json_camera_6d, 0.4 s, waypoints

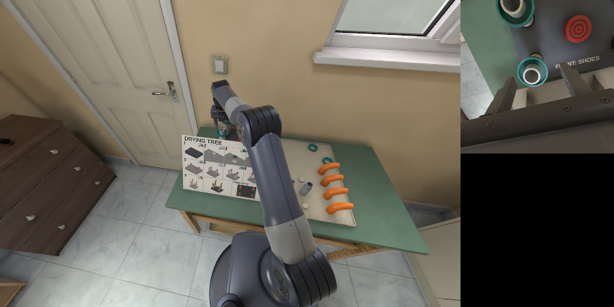R -34 -151 833, 2 52 86, 99 13 -10, 70. Base. Head 10 51. Camera 769, 0 -63 -77
{"arm": {"position": [-0.034, -0.151, 0.833], "rotation": [0.160, -0.848, 0.506, 0.987, 0.126, -0.101], "gripper": 0.070}, "base": [0.000, 0.000, 0.000], "head": [0.169, 0.882]}

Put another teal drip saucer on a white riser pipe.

{"arm": {"position": [0.057, -0.171, 0.814], "rotation": [0.175, -0.867, 0.467, 0.984, 0.138, -0.113], "gripper": 0.072}, "base": [0.000, 0.000, 0.000], "head": [0.168, 0.882]}
